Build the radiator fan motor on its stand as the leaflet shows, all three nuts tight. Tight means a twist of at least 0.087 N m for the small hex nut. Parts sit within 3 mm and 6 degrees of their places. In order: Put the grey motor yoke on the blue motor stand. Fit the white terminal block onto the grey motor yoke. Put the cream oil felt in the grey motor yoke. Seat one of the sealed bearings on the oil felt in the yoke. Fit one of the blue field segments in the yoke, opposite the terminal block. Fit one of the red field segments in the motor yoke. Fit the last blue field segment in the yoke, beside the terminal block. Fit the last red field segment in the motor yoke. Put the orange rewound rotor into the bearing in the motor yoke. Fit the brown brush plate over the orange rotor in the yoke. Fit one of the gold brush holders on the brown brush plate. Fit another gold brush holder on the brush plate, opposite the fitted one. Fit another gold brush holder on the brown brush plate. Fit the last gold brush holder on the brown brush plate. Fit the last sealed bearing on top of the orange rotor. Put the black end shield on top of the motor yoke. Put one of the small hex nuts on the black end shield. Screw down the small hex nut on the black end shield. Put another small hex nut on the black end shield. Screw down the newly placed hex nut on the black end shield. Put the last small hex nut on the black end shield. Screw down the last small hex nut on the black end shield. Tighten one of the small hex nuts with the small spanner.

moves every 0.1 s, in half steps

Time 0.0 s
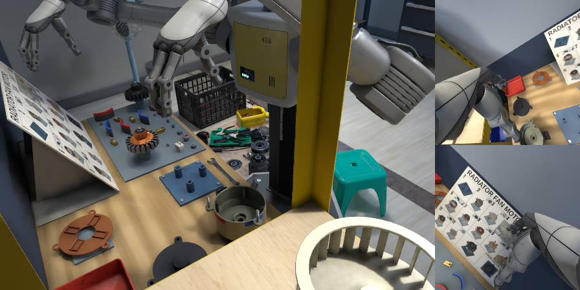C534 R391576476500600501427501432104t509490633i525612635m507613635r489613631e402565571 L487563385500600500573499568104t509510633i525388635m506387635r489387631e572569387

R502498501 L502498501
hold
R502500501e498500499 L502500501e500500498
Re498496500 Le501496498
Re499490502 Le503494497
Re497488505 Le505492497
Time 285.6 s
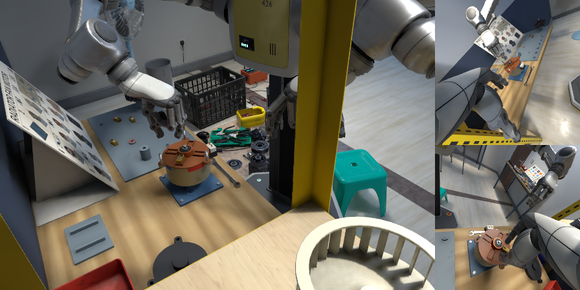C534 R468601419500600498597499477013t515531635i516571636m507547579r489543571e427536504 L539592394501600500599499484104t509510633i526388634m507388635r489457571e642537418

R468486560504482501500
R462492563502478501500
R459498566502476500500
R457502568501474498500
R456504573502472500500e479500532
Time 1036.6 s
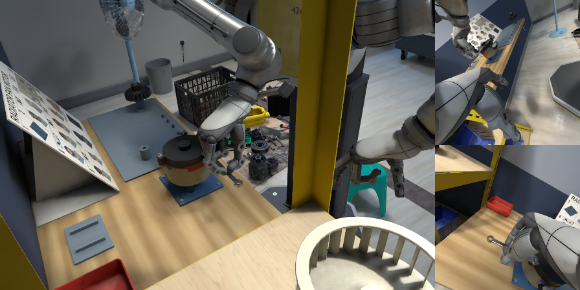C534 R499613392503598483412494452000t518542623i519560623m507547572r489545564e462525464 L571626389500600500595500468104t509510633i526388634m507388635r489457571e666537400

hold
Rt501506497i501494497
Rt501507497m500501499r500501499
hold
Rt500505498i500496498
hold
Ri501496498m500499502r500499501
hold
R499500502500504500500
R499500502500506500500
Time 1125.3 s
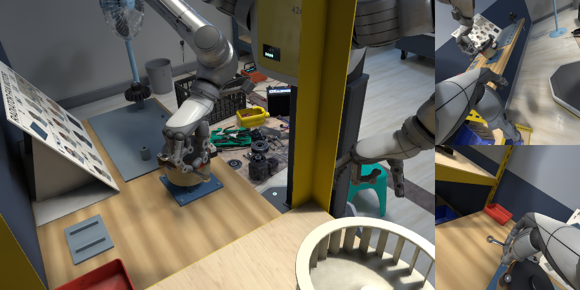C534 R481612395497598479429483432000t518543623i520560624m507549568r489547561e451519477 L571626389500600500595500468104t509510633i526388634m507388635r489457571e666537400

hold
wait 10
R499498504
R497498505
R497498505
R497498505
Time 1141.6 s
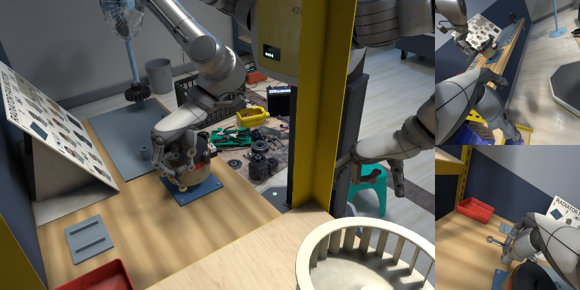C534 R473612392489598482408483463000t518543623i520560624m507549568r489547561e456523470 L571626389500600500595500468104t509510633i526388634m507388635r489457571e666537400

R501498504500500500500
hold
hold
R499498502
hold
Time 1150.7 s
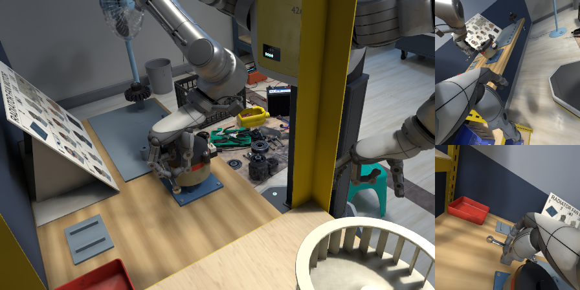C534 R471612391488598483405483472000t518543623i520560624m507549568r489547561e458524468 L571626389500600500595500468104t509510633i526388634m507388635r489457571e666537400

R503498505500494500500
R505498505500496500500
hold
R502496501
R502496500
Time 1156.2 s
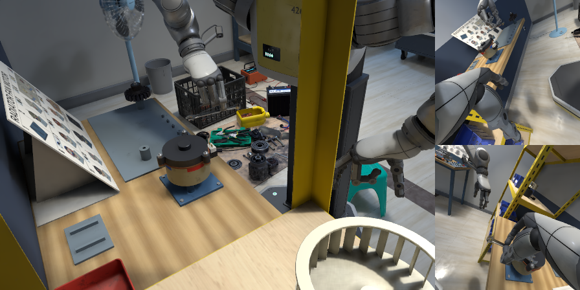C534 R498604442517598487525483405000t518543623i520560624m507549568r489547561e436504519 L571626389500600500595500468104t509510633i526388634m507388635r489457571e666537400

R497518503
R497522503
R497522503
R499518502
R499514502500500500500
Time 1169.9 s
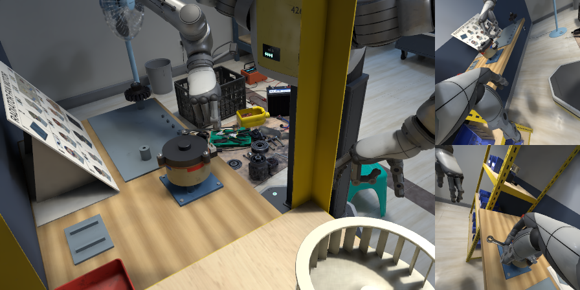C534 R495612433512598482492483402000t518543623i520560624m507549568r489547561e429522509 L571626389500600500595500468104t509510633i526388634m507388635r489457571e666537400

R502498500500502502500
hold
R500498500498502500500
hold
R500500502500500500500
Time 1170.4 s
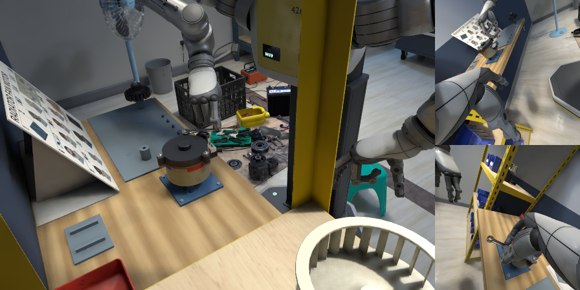C534 R495612433511597481490482402000t518543623i520560624m507549568r489547561e429522509 L571626389500600500595500468104t509510633i526388634m507388635r489457571e666537400

hold
hold
hold
hold
hold
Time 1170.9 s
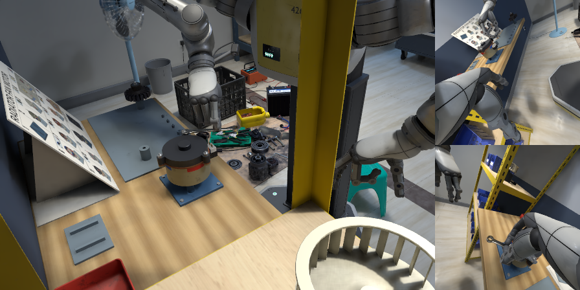C534 R495612433512598481490482402000t518543623i520560624m507549568r489547561e429522508 L571626389500600500595500468104t509510633i526388634m507388635r489457571e666537400

hold
hold
hold
hold
hold
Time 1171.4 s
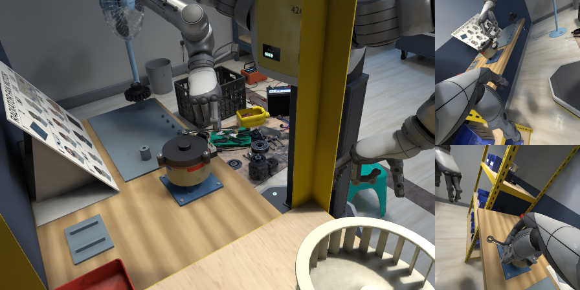C534 R495612433512598481490482402000t518543623i520560624m507549568r489547561e429522508 L571626389500600500595500468104t509510633i526388634m507388635r489457571e666537400

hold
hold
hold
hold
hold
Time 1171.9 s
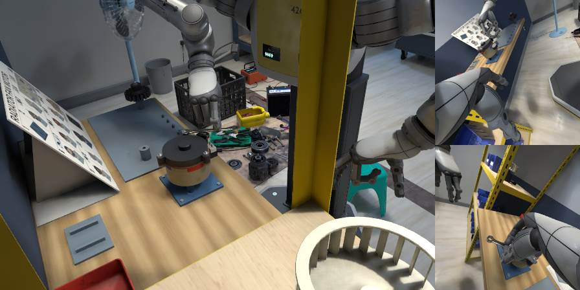C534 R495612433512598481490482402000t518543623i520560624m507549568r489547561e429522508 L571626389500600500595500468104t509510633i526388634m507388635r489457571e666537400

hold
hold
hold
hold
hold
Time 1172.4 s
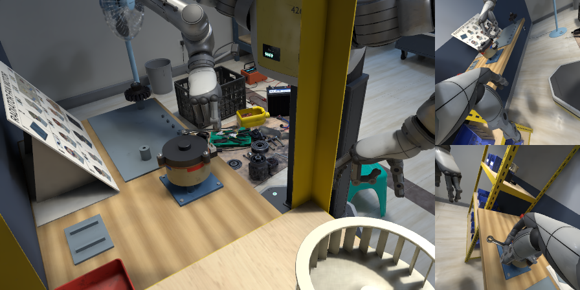C534 R495612433512598481490482402000t518543623i520560624m507549568r489547561e429522508 L571626389500600500595500468104t509510633i526388634m507388635r489457571e666537400

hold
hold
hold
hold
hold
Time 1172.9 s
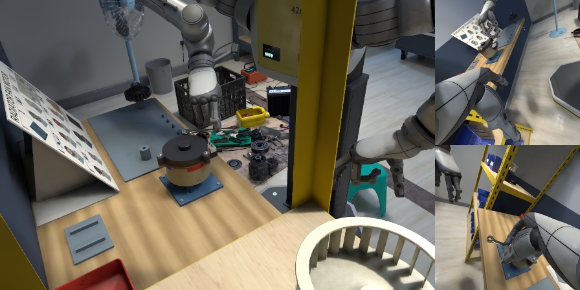C534 R495612433512598481490482402000t518543623i520560624m507549568r489547561e429522508 L571626389500600500595500468104t509510633i526388634m507388635r489457571e666537400

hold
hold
R500498502
R500498500500502500500
R500498500500504500500
R500498500500506500500
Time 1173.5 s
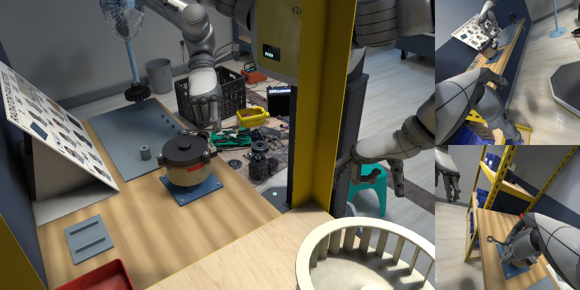C534 R495612433511598481488483402000t518543623i520560624m507549568r489547561e429522508 L571626389500600500595500468104t509510633i526388634m507388635r489457571e666537400

R500500500
R500500498500504500500
R501498498498506500500
R501498498498506500500
hold
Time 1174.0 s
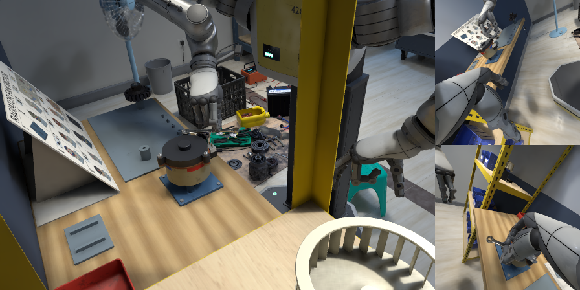C534 R495612432510597480484482403000t518543623i520560624m507549568r489547561e429523506 L571626389500600500595500468104t509510633i526388634m507388635r489457571e666537400

hold
hold
hold
hold
hold
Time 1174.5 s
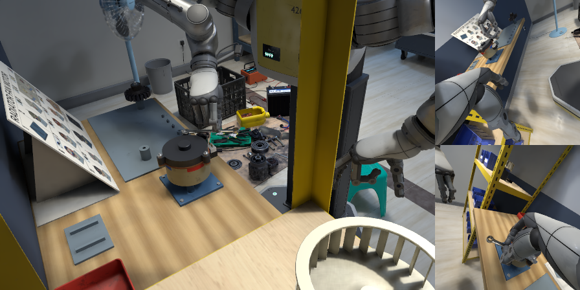C534 R495612432510597480484482403000t518543623i520560624m507549568r489547561e429523506 L571626389500600500595500468104t509510633i526388634m507388635r489457571e666537400

hold
hold
hold
hold
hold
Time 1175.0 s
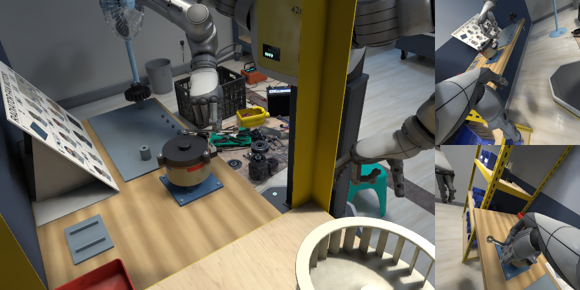C534 R495612432510597480484482403000t518543623i520560624m507549568r489547561e429523506 L571626389500600500595500468104t509510633i526388634m507388635r489457571e666537400

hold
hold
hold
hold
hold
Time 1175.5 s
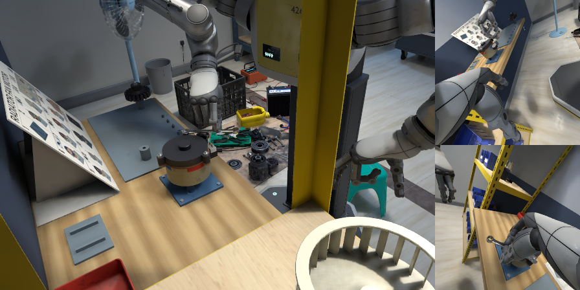C534 R495612432510597480484482403000t518543623i520560624m507549568r489547561e429523506 L571626389500600500595500468104t509510633i526388634m507388635r489457571e666537400

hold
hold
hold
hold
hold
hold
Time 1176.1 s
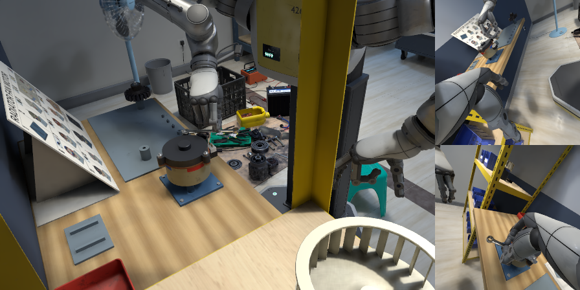C534 R495612432510597480484482403000t518543623i520560624m507549568r489547561e429523506 L571626389500600500595500468104t509510633i526388634m507388635r489457571e666537400

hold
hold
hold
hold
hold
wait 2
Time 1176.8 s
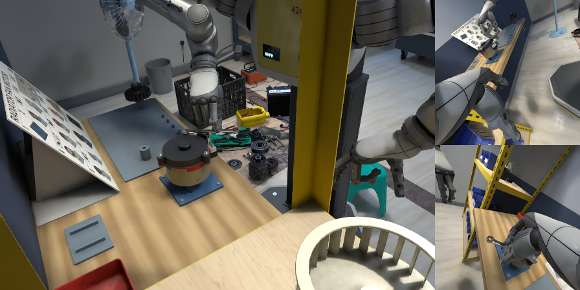C534 R495612432510597480484482403000t518543623i520560624m507549568r489547561e429523506 L571626389500600500595500468104t509510633i526388634m507388635r489457571e666537400

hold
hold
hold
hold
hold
R501498504500498500500
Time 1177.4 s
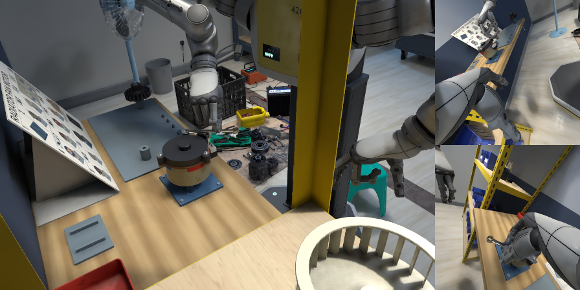C534 R495612432510597480484482403000t518543623i520560624m507549568r489547561e429523506 L571626389500600500595500468104t509510633i526388634m507388635r489457571e666537400

R500498506500494500500
R500498508500492500500
R500498508500492500500
R500498506500494500500
R500498506500494500500
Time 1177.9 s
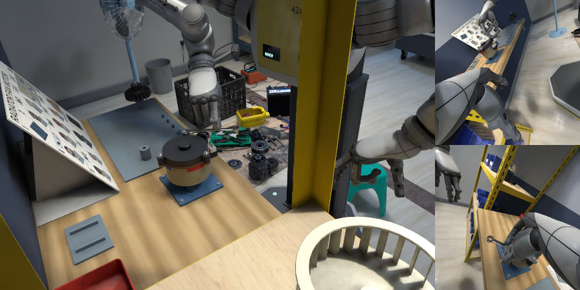C534 R495612433512598481490482402000t518543623i520560624m507549568r489547561e429523508 L571626389500600500595500468104t509510633i526388634m507388635r489457571e666537400

hold
R501498504500498500500
R503498503
R503498505
R505498505
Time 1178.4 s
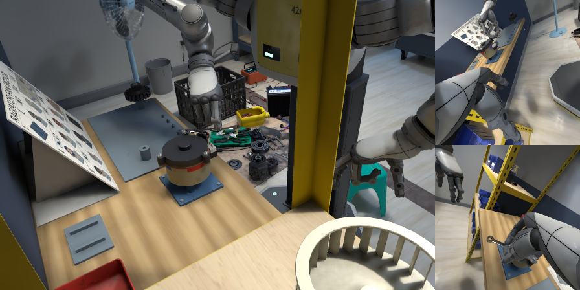C534 R496612433512598481492482402000t518543623i520560624m507549568r489547561e429522509 L571626389500600500595500468104t509510633i526388634m507388635r489457571e666537400

R505498505
R505498505
R505498505
R507498502
R507498502
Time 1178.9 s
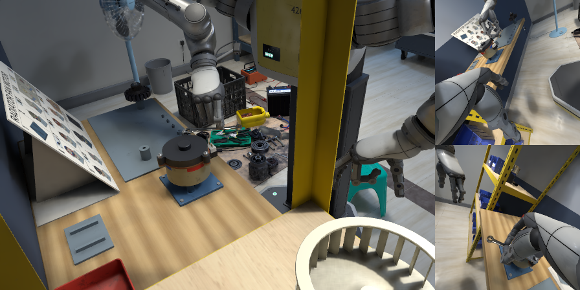C534 R497612434512598481492482402000t518543623i520560624m507549568r489547561e429522508 L571626389500600500595500468104t509510633i526388634m507388635r489457571e666537400

R507498504
R507498504
hold
R503498503
R501498504
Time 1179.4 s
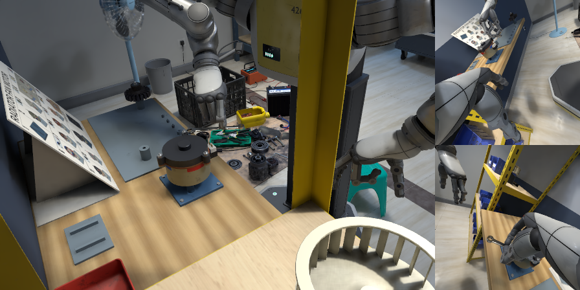C534 R499612434512598481492482402000t518543623i520560624m507549568r489547561e429523507 L571626389500600500595500468104t509510633i526388634m507388635r489457571e666537400

hold
hold
R505496503500506500500
R511496501500510502500
R517496502502514501500
R517496502502516501500
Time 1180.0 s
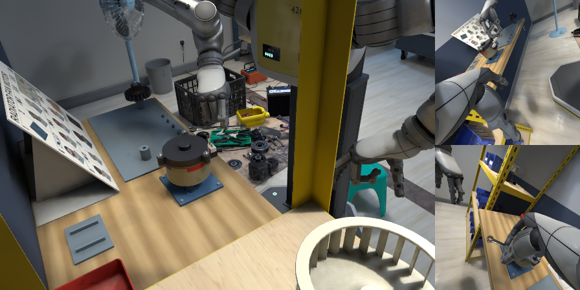C534 R500611434510598482485483403000t518543623i520560624m507549568r489547561e431523503 L571626389500600500595500468104t509510633i526388634m507388635r489457571e666537400

R516498500502516501500e523496459
R516498498502516501500
R515498494500518502500
R514500490500520502500
R514500488502520501500
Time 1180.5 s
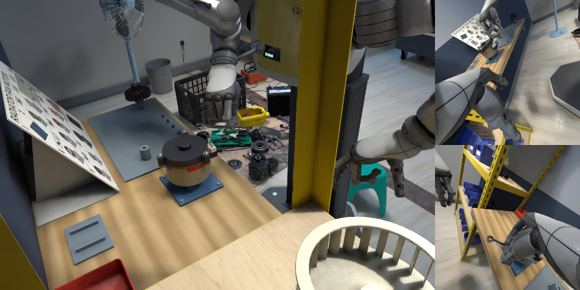C534 R504611432506598482469485406000t518543623i520560624m507549568r489547561e437523491 L571626389500600500595500468104t509510633i526388634m507388635r489457571e666537400

R515500484502520501500
R516502480502520501500
R516504480503522503500
R515504478503522503500
R515504476502522501500
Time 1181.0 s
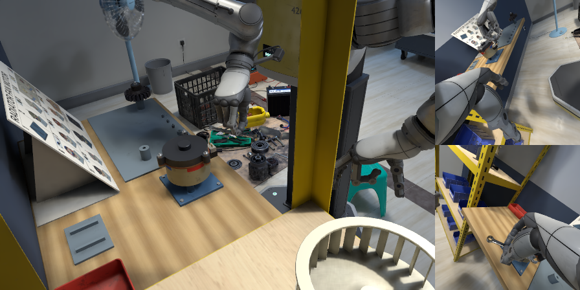C534 R508613426501599484451487414000t518543623i520560624m507549568r489547561e447524478 L571626389500600500595500468104t509510633i526388634m507388635r489457571e666537400

R515506476502522501500
R515506476502524501500
R513506476500524502500
R511508477500522502500
R507510480503522503500
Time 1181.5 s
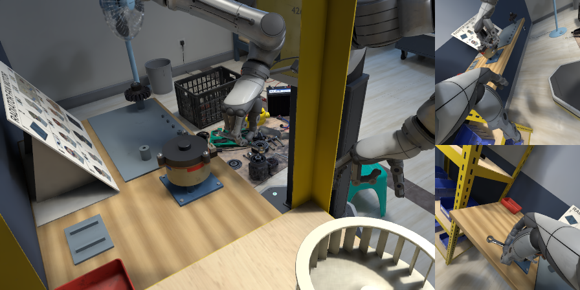C534 R511615419497599486433488427000t518543623i520560624m507549568r489547561e457528467 L571626389500600500595500468104t509510633i526388634m507388635r489457571e666537400

R506510484503524503500
R503510489502524501500
R500512492502522501500
R495514495500518502500
R493516498500514502500
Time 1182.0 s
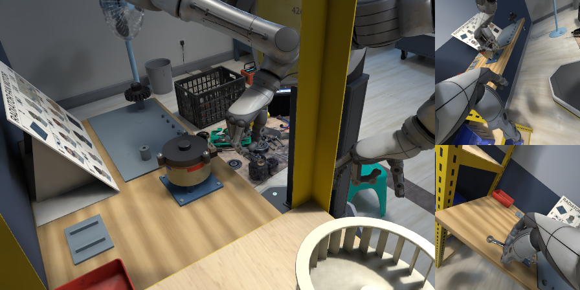C534 R511619415493599490420488442000t518543623i520560624m507549568r489547561e464532461 L571626389500600500595500468104t509510633i526388634m507388635r489457571e666537400

R494520501500510502500
R494524501500510500500
R494526501500510500500
R494528501502510501500
R492526502502510501500
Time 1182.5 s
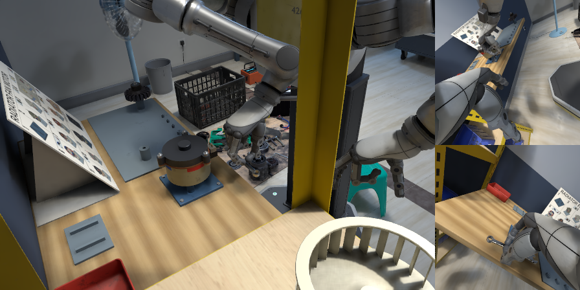C534 R509626415491599493414488450000t518543623i520560624m507549568r489547561e466538458 L571626389500600500595500468104t509510633i526388634m507388635r489457571e666537400

R490524502500508500500
R490520502
R490520502
R490518502
R493516504
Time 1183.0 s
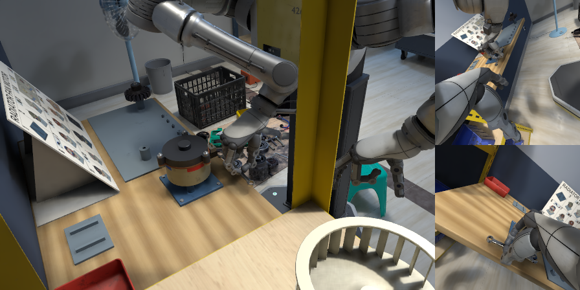C534 R506632414491599493412489453000t518543623i520560624m507549568r489547561e465542457 L571626389500600500595500468104t509510633i526388634m507388635r489457571e666537400

R492514502
R492512502
hold
R499500502500502500500
hold
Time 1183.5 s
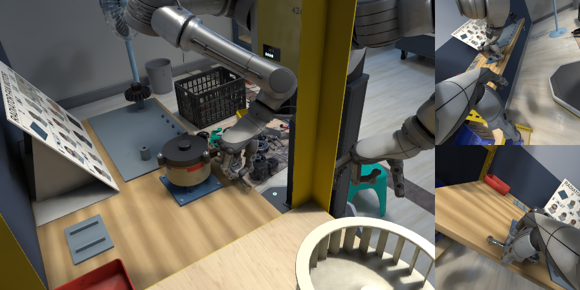C534 R505635414491599493412489454000t518543623i520560624m507549568r489547561e464544458 L571626389500600500595500468104t509510633i526388634m507388635r489457571e666537400

hold
hold
R501500504
R501502504
R500504502
R500504502
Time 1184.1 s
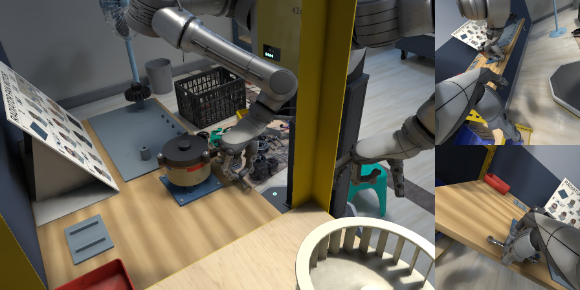C534 R505636414491599493412489454000t518543623i520560624m507549568r489547561e465545457 L571626389500600500595500468104t509510633i526388634m507388635r489457571e666537400

R500504502
R500504502
R501504504
R499504504
hold
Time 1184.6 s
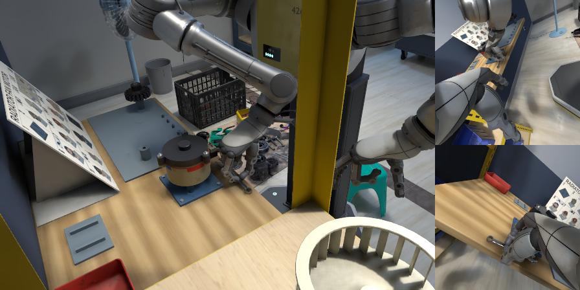C534 R505638414491599493412489454000t518543623i520560624m507549568r489547561e465546457 L571626389500600500595500468104t509510633i526388634m507388635r489457571e666537400

R500502502
hold
R500502502
R500504502
hold
